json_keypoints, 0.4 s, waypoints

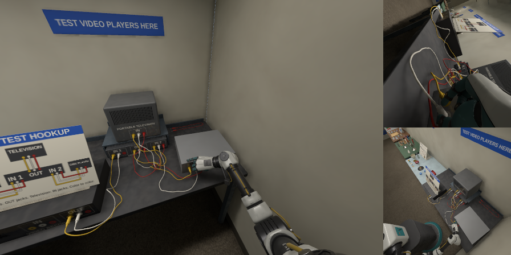R 541 -251 52, 56 17 -81, 13 95 29, 6, tips 16 33 125, 21 64 126, 6 43 74, -10 40 66, -29 108 100. Base. Head -21 32. Camera 87 -37 688, 77 -31 -56, -37 -93 1
{"arm": {"points": [474.3, -271.2, 150.0, 539.6, -263.0, 48.8, 542.9, -238.6, 56.2], "thumb": [15.8, 32.8, 124.7], "index": [20.6, 63.6, 125.8], "middle": [6.1, 43.3, 74.0], "ring": [-10.0, 40.0, 66.0], "little": [-29.3, 107.6, 100.2]}, "base": [0.0, 0.0, 0.000], "head": [-0.374, 0.565]}

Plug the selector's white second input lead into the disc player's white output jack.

{"arm": {"points": [470.6, -264.6, 147.2, 538.3, -261.7, 47.4, 543.4, -237.9, 54.8], "thumb": [15.8, 32.9, 124.7], "index": [19.8, 63.5, 125.7], "middle": [6.2, 43.5, 73.3], "ring": [-10.0, 39.9, 65.2], "little": [-29.2, 108.0, 100.2]}, "base": [0.0, -0.1, 0.000]}
